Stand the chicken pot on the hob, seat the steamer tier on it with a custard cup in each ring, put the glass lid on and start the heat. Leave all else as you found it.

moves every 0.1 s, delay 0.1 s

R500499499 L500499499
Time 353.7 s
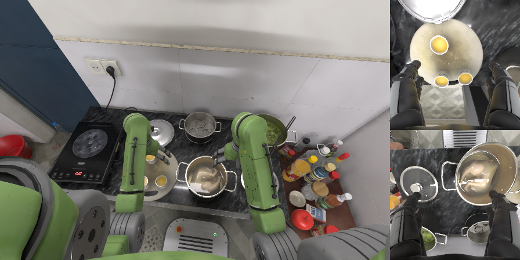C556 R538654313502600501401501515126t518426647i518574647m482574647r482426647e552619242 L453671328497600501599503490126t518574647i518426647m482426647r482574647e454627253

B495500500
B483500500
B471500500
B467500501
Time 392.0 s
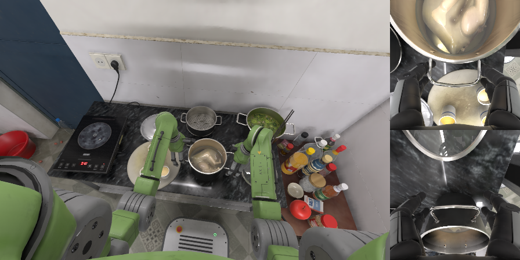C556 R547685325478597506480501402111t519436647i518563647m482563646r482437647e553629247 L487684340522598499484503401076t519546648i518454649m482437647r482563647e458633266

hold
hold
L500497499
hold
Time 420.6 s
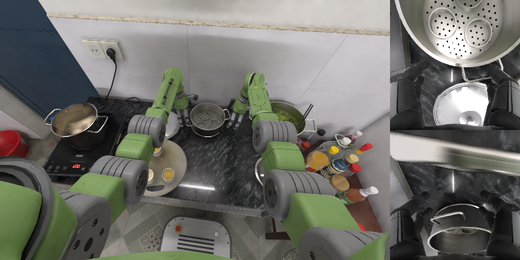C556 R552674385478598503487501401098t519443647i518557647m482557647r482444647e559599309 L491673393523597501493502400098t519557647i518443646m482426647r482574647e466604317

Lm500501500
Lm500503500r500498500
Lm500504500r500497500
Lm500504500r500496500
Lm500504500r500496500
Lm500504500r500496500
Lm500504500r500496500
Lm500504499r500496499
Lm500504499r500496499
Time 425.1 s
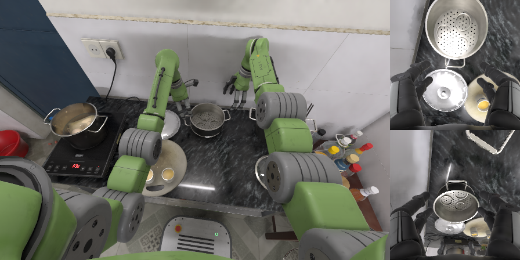C556 R548644390478597497517501402095t519444647i518555646m482555646r482445647e557579316 L490643381521597508523503403095t519555647i518444647m482445647r482556647e464601303

R500524497e500521501 L500523498e501522502
R500524498e500520501 L500523499e501522502
R500522498e500521501 L500523499e501522502
R500521498e500522501 L499522499e501522502
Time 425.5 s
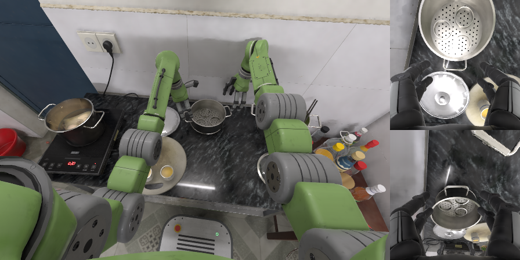C556 R548645389478597497517501402095t519444647i518555646m482555646r482445647e557578316 L490644380521597507523502403095t519555647i518444647m482445647r482556647e464600302

R500520497e500521501 L499521498e501522503
R500516497e500518501 L500516498e501519503
R500508498e500511501 L500508499e501511503
R500501498 L500501499
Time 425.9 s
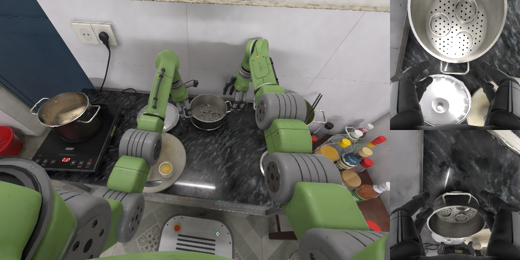C556 R548645389478597497517501402095t519444647i518555646m482555646r482445647e557579316 L490644380521597508523503403095t519555647i518444647m482445647r482556647e464601302

hold
hold
hold
R500503496 L499503499
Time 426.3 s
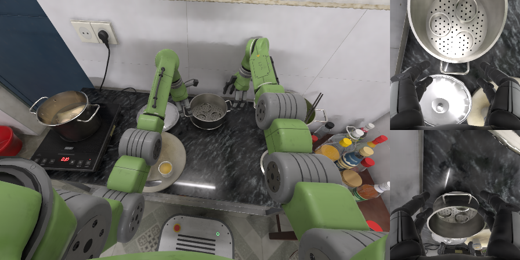C556 R548644390478597497517501402095t519444647i518555646m482555646r482445647e557579316 L490643380521597508523503403095t519555647i518444647m482445647r482556647e464601303

R500506495500501500500 L498506499499501501500
R500509493e500516496 L498509499499502501500
R500510493500501500500 L498510499500502500500
R500512494500501500500 L498512499
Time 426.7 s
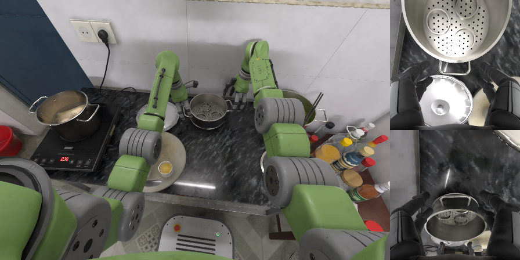C556 R548646388478598497517501401095t519444647i518555646m482555646r482445647e557582315 L490645380521598506521502402095t519555647i518444647m482445647r482556647e464601303

R499512497 L498512499500501500500
R499514497500501501500 L499514498
R499512498 L500512499
R500510498 L500510498
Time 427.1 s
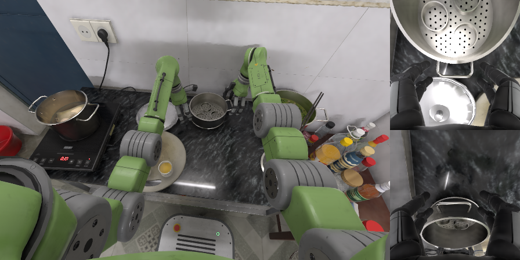C556 R548651387477597497515501401095t519444647i518555646m482555646r482445647e557586314 L489651380521598506520501402095t519555647i518444647m482445647r482556647e464604303

R499508499 L501507498
hold
hold
R500499498
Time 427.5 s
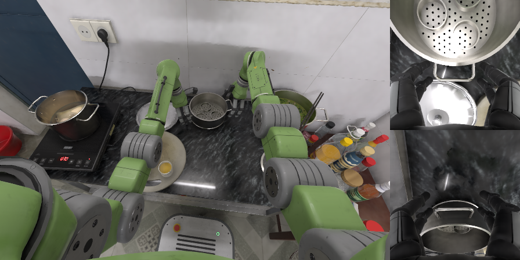C556 R548655388477597497515501401095t519444647i518555646m482555646r482445647e557587314 L489653380521598506520501402095t519555647i518444647m482445647r482556647e464606302

hold
Rt500503500i500497500m500496500r500502500 Lt500497500i500502500m500502500r500498500
R502499498t500508500i500491500m500491500r500508500 L500500500t500491500i500507500m500507500r500492500
R504499499t500512500i500487500m500487500r500512500 Lt500488500i500511500m500511500r500488500
Ri500488500m500487500r500512500 L500499500i500511500m500511500r500488500
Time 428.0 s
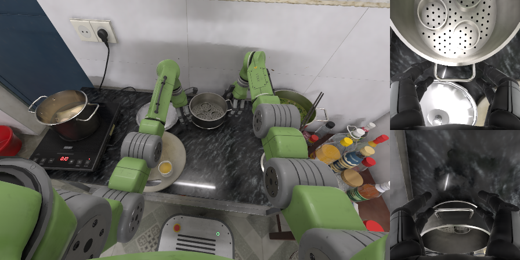C556 R548655388477597497515501401085t519449647i518550646m482550646r482449647e557588314 L489654380521598506520502402086t519550647i518448647m482449647r482552647e464605302

Rt500506500i500488500m500488500r500512500 Lt500495500i500511500m500511500r500488500
Rt500504500i500495500m500495500r500510500 Lt500497500i500511500m500511500r500490500
Rt500504500i500495500m500495500r500505500 Lt500496500i500505500m500505500r500495500
Ri500496500r500504500 Lt500494500i500505500m500505500r500496500
